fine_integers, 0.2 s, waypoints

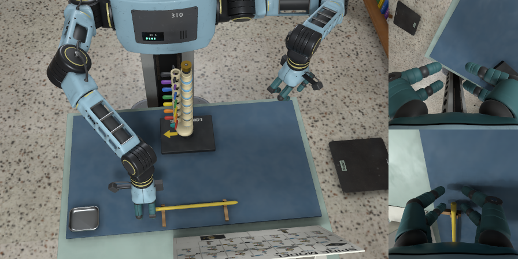R 626 -87 30, 21 0 -98, -98 -1 -21, 28, tips 19 -22 131, 19 23 131, -19 22 131, -19 -22 131. L 356 347 180, 0 0 -100, 57 -82 0, 35, tips 18 25 110, 19 -25 110, -19 -25 109, -19 25 109. Base. Camera 1106 1 1219, -53 5 -85, 8 100 1
62582,-8704,3015,-21205,21039,-2218,2839,1871,-2198,13128,1857,2261,13105,-1857,2219,13100,-1857,-2232,13144,35643,34711,17981,-29962,-9427,46,3466,1850,2549,10986,1857,-2537,10968,-1857,-2511,10948,-1857,2497,10925,0,0,0

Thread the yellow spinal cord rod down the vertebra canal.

62580,-8699,3015,-21204,21038,-2222,1864,1871,-1698,13128,1857,1761,13105,-1857,1719,13100,-1857,-1632,13144,35643,34707,17981,-29964,-9428,46,3511,1850,2548,10991,1857,-2531,10930,-1857,-2537,10958,-1857,2439,10912,-5,-7,-5
